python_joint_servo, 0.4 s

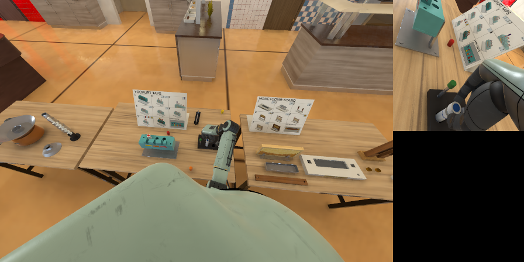R joints -36 17 89 34 -91 -64, 430 400 97, 0 0 -100, -26 97 0, 10, tips 20 34 148, 21 75 150, 8 52 89, -14 48 80. Torso joints 733. Base. Head 53 55. Camera 73 58 902, 34 46 -82, 80 -60 0
arm.servo_j([-0.621, 0.289, 1.561, 0.599, -1.582, -1.121])
arm.gripper.move(0.010)
arm.move_thumb(0.020, 0.034, 0.148)
arm.move_index(0.021, 0.075, 0.150)
arm.move_middle(0.008, 0.052, 0.089)
arm.move_ring(-0.014, 0.048, 0.080)
torso.move(0.733)
base.move(0.000, 0.000, 0.000)
head.move(0.926, 0.960)

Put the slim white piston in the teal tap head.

arm.servo_j([-0.623, 0.312, 1.655, 0.602, -1.678, -1.053])
arm.gripper.move(0.000)
arm.move_thumb(0.020, 0.049, 0.144)
arm.move_index(0.023, 0.060, 0.145)
arm.move_middle(0.008, 0.052, 0.085)
arm.move_ring(-0.014, 0.048, 0.076)
head.move(0.924, 0.960)
